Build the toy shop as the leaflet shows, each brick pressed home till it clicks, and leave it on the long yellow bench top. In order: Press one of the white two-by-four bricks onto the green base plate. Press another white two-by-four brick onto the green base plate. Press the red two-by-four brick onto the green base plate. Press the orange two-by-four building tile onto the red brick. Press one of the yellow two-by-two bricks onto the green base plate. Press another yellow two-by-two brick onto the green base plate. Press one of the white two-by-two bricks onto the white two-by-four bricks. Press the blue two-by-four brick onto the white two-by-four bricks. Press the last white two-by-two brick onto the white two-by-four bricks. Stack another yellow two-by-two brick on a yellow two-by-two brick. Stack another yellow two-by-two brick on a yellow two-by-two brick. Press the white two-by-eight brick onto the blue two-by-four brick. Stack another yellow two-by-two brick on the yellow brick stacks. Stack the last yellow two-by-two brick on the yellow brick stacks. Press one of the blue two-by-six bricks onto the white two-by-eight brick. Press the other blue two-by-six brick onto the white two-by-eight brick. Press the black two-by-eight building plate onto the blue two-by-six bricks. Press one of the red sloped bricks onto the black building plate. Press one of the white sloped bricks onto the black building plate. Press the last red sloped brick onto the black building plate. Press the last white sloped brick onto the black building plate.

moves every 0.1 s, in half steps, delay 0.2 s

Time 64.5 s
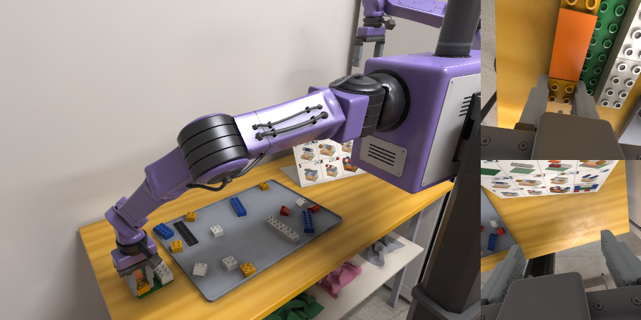C525 R615545548501600500588499548094e688513511 L434655390501600499579500562030e487546358

hold
hold
L500510500
L502514499
L502520499
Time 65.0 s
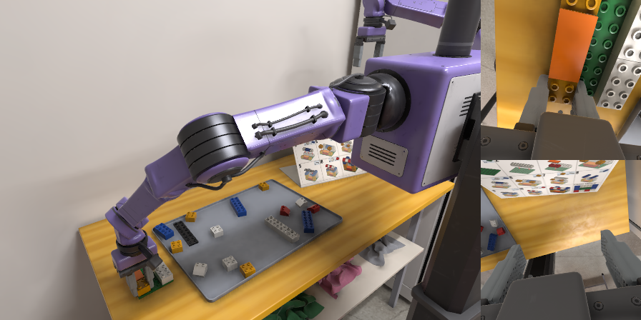C525 R615545548501600500588499548094e688513511 L434656390500600499579500562030e487546358

L502524499
L502526499
L499516498
L499510498
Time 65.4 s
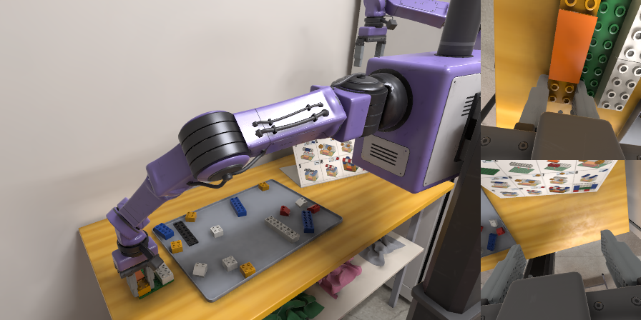C525 R616545548501600500588499548094e688513511 L434657390500600500579500562031e486546359

L499502498
hold
hold
hold
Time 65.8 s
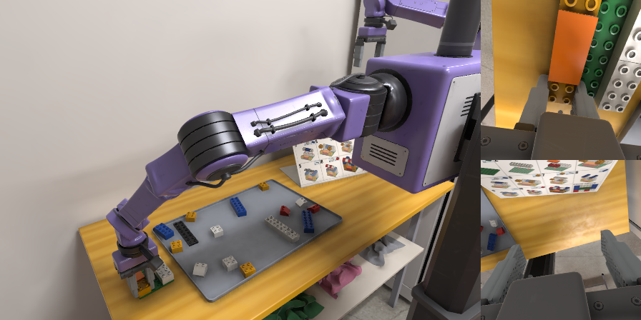C525 R616545548501600500588499548094e688513511 L434657390500600499579500562030e487547359

hold
L500502500500500500515
L500502500500500500510
hold
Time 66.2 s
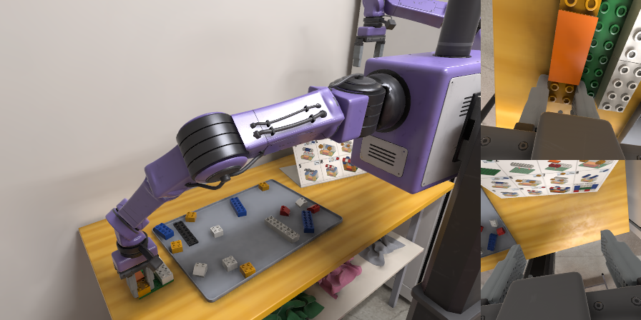C525 R615545548501600500588499548094e688513511 L434657390500600499579500562031e487547359

L499502498
L500490500
L503466501
L517448522500502500500
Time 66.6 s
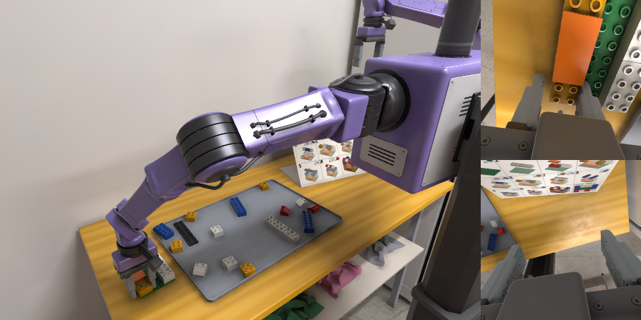C525 R615545548501600500588499548094e688513511 L434657390500600500579500562041e487547358

L545442555500504500500
L572454590499508498500
L591470614499510498500
L598486626499510498505
